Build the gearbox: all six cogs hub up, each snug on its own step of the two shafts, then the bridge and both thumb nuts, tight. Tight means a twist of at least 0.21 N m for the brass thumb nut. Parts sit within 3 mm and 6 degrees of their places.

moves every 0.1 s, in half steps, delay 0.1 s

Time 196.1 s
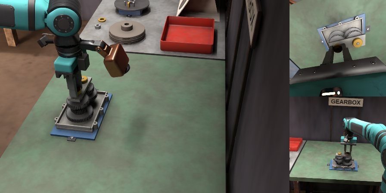C538 R449655453499600500532500595026

R500502500499640498500
R500502500499640498500
R500502500499638498500
R500500500500638500500
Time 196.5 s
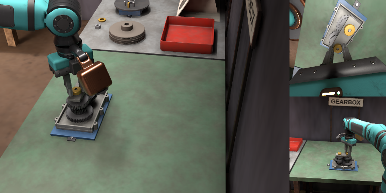C538 R449655453500600500589500545026

R500500500500638500500
R500500500500638500500
R500500500500638500500
R500500500500640500500
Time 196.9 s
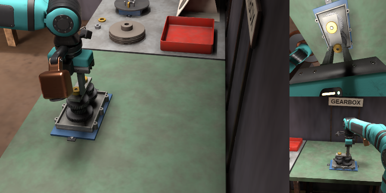C538 R449655453500600500595500470026

R498500501500636500500
R498500501500618500500
R498500501500592500500
R498500501500558500500
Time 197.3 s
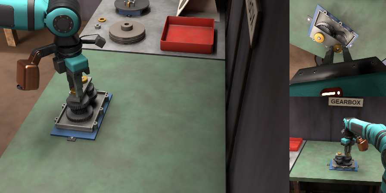C538 R449655453500600500552500415026

hold
R498500501500512500500
hold
hold
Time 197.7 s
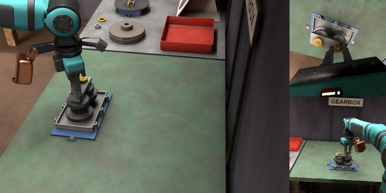C538 R449655453500600500536500407026

hold
hold
R498500501500500500514
hold
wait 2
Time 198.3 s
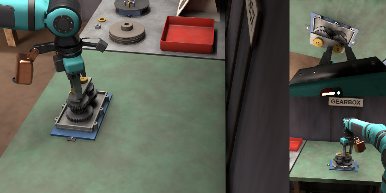C538 R449655453500600500535500406040

R497498500500490500500
R497498500500468500500
R499498498500438500500
R499498498500404500500
